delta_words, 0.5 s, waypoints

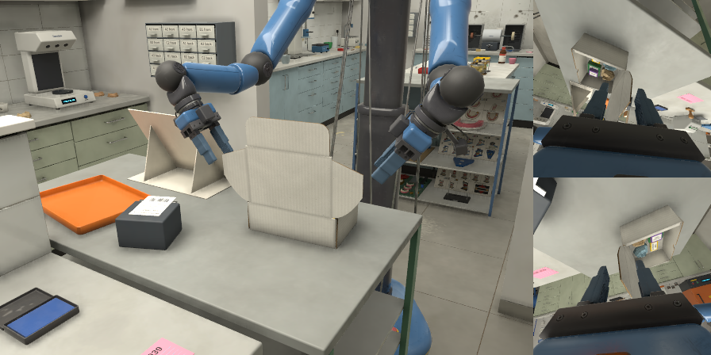R -123 331 1059, 51 81 -30, 62 -10 78, 49. L 233 321 891, -54 80 26, -31 10 -95, 48. Base. Camera 526, -1 35 94, 100 2 0

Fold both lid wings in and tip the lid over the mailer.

R right 17 down 26 near 20 tipnear 2 ccw 10 tipright 2 L left 47 down 40 near 4 cw 10 tipleft 2 B500500500
